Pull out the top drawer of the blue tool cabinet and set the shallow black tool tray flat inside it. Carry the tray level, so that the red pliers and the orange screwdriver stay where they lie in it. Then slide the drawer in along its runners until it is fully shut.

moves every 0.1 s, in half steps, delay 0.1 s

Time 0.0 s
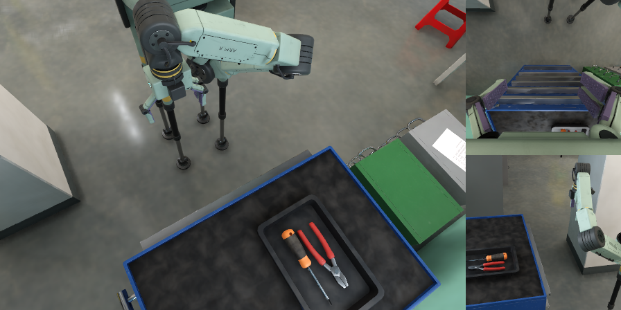C565 R473645346500600500587500550120e545627377

hold
R498504496498498502500
R496510490492494504494
R491520482486490507500
R487528475480484509492
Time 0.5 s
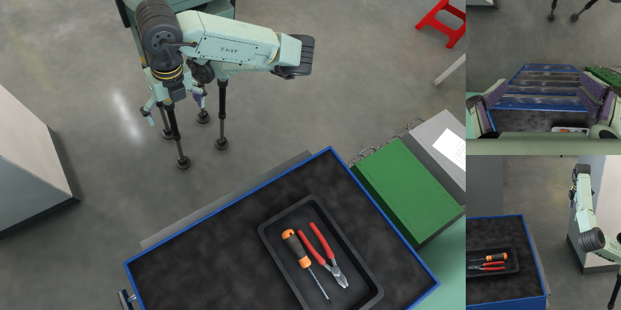C565 R472646345498600496585504553115e546628377

R484536469477480513500
R482540467473478515493e526524509
R482540465471478515500e524530499
R482538463473478515493e521542483
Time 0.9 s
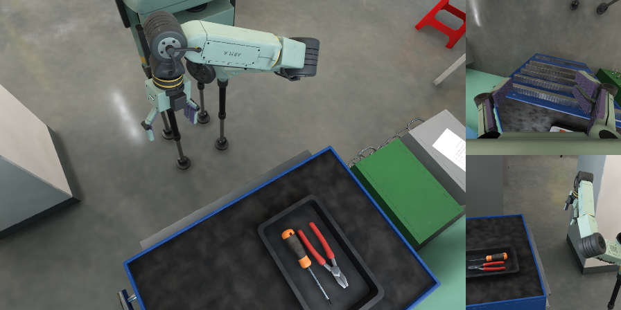C565 R469654338491597477575522562104e551632379

R482540463473478515500e517542483
R480542465473478513494e515536487
R482540465473478513500e514530491
R482540465471478515494e512528491
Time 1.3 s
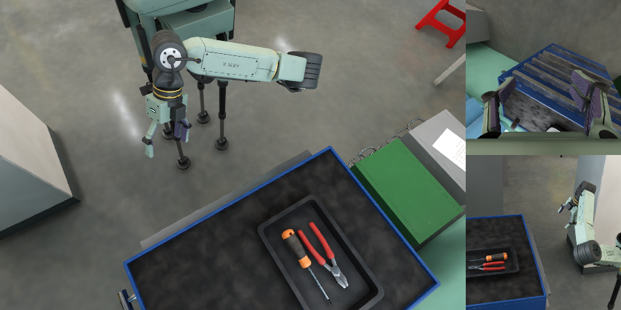C565 R465663330487589456561542567095e555640377

R484540465471478515500e507528488
R482540465471478515493e501538472
R482540463473478515500e494536468
R482542461473478513493e489518475
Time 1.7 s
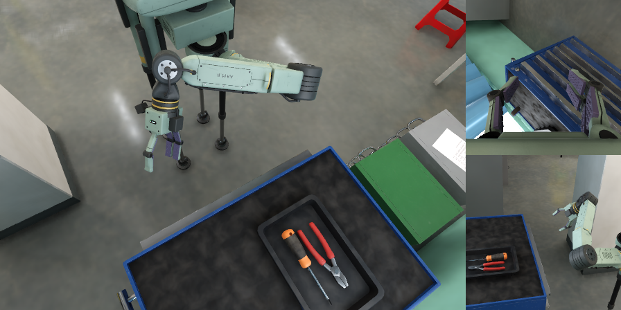C565 R461672322487575436544563565086e556646373

R482544461473476513500e485502479
R480546459471476515494e477498473
R484546457471478513500e472516457
R486542457473478513493e469538443
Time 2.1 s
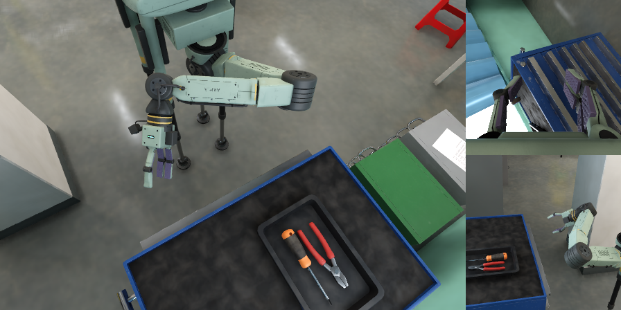C565 R457680314492561421527577557077e552648367

R488542459473478515500e461536446
R490538460473478513493e458522452
R494532462471476513500
R496530462471476513495
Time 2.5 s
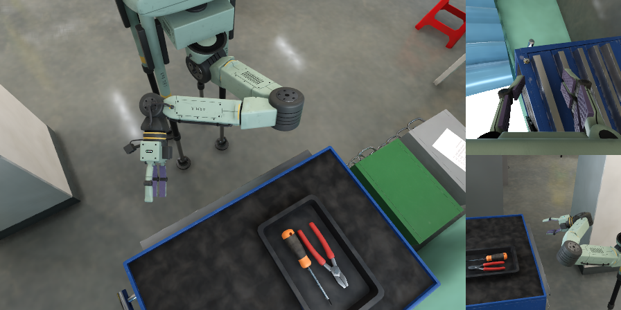C565 R454690304501541409509591541066e545655356

R500528462473478513500e450508462
R502522468477480513497e449496470
R503514474480482511500e453486476
R503510482484486507500e461488482
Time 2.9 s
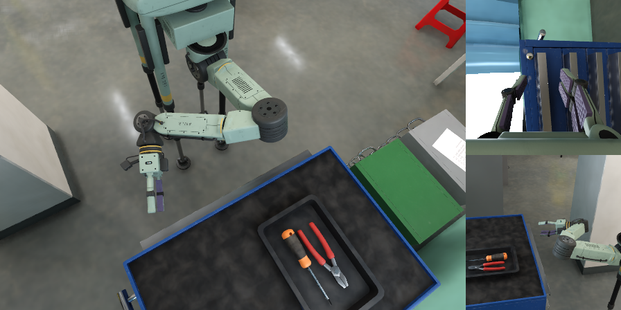C565 R454695296513523404494597523060e534657347

R504506490490492504500e478492491
hold
hold
R502500498500500498503
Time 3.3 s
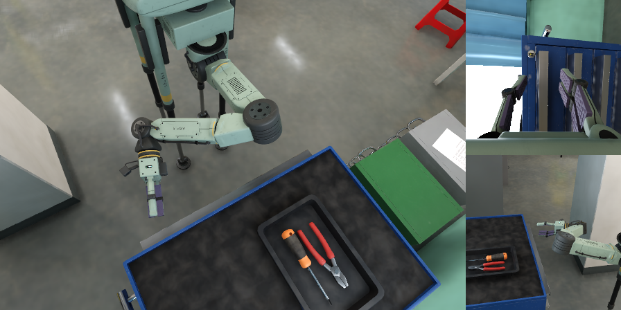C565 R455696294517518403490598516060e529655345

R503502486500500498503
R507504472500500500494
R508508460
R510510451500502500489
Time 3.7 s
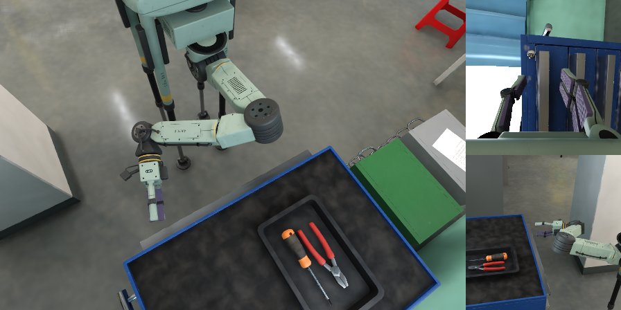C565 R456697290517517403490598516061e530655345

R512510447
R512510449
R508508460
R505506472
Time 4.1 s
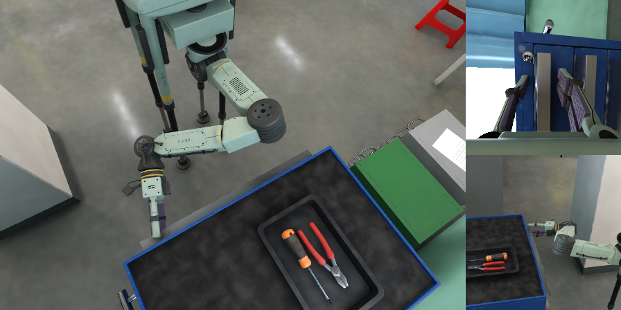C565 R458699279517517403491598516052e532656346

R503504486
R502502496502500500503
R502502496502500500460
R502500496500500502460
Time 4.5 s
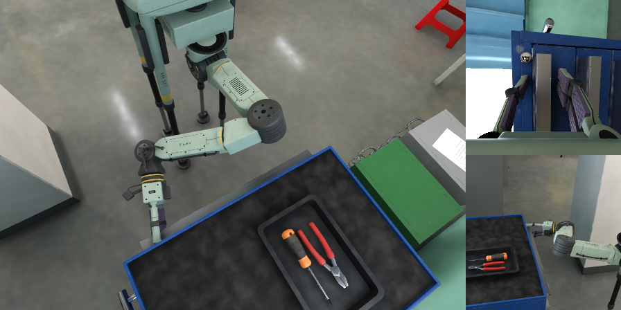C565 R458700277516517403491598516052e532657346

R502502496502500502460
R502504496502500500460
R502502496502500500462
hold
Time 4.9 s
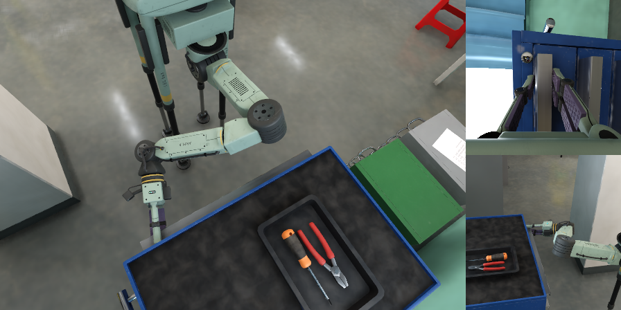C565 R458699277516517403491598515029e532657346

hold
hold
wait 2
R494504510
R487504523
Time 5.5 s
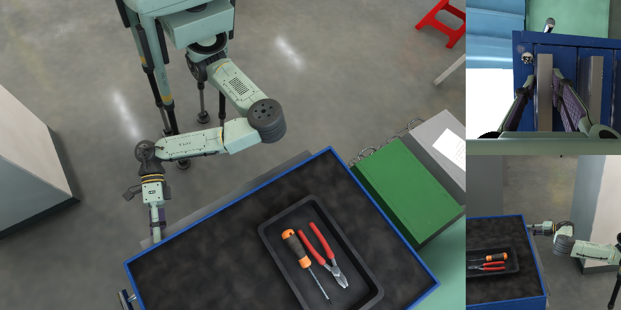C565 R458699277516517403491598516028e532656346

R476504539
R467504558
R456504578e463498482
R452504586e443476483
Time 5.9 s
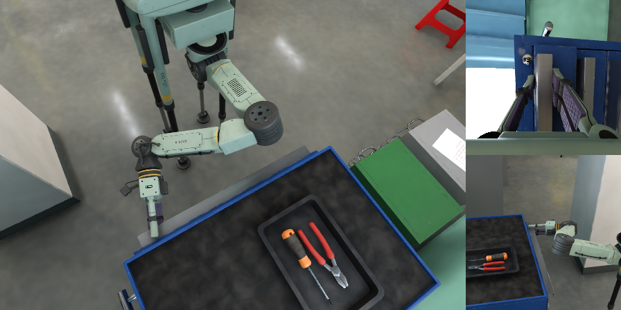C565 R455699283517516403492599515028e529657344

R454504582e439478483
R459504574e445484485
R467504560e450476492
R476504543e468482496
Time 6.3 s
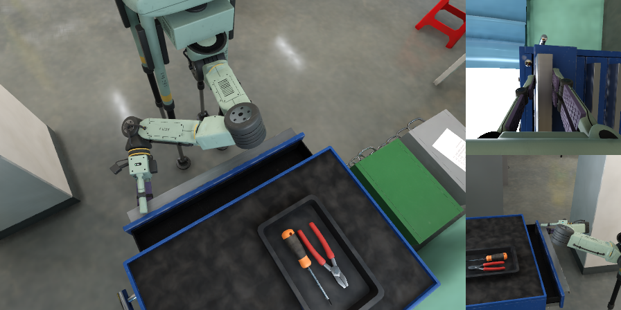C565 R445699299518516403492599515028e515652340

R487504523e488496499
R496504508
hold
hold
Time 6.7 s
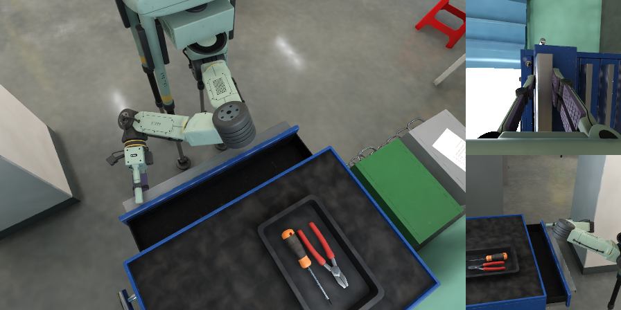C565 R442699304517516403492599515028e509650339

R500500500500500500500
hold
hold
hold
R500500500502500502523
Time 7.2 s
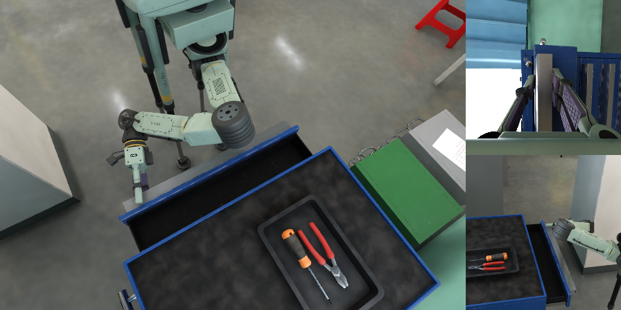C565 R442699304517515403493599514028e509650339

hold
hold
hold
hold
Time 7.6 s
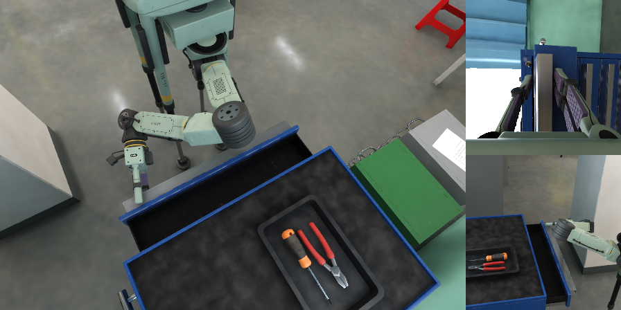C565 R442699304517516403492599515043e509650339

hold
R498500504502500502500
R497502516508502504500
R495498528516502503500
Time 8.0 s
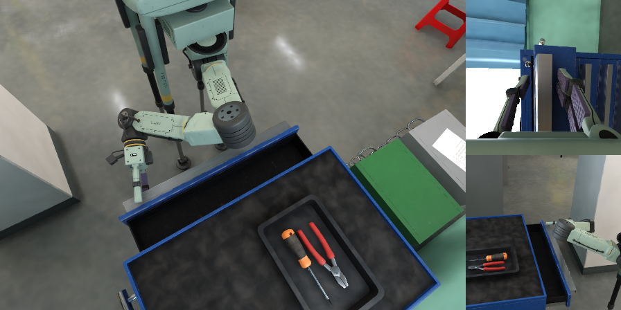C565 R442699305517518403491598516051e510650339

R496488536522500505500
R496482534520496509503e510498504
R497476522517484515500e490476506
R498472508513474519500e482462509
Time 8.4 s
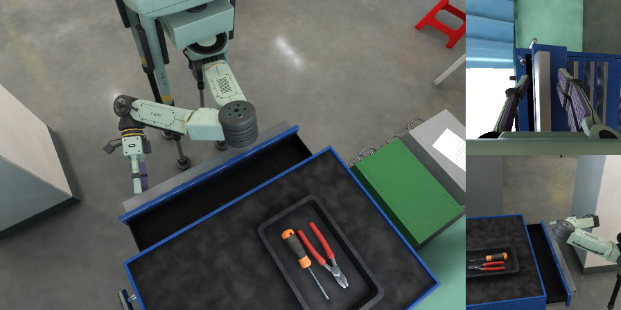C565 R441696312517533407485594530053e512650340

R500468502513472521495e483462513
R504468498513472521500e493470512
R508470494511472521500e499476512
R510474494511470523500e502484510
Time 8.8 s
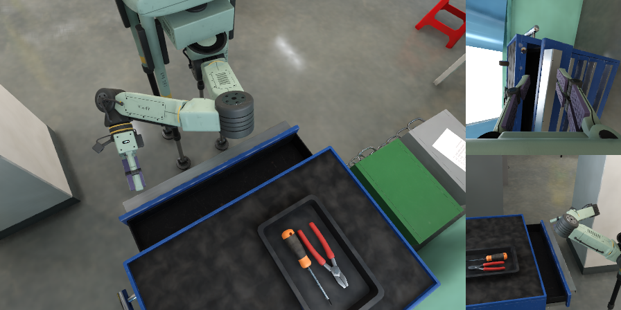C565 R442690312529545416463587534049e509643342

R512476493511470523500e504488508
R514478491511472521500e508490508
R518480489511472521500e512494505
R520484489511472521500e516498505
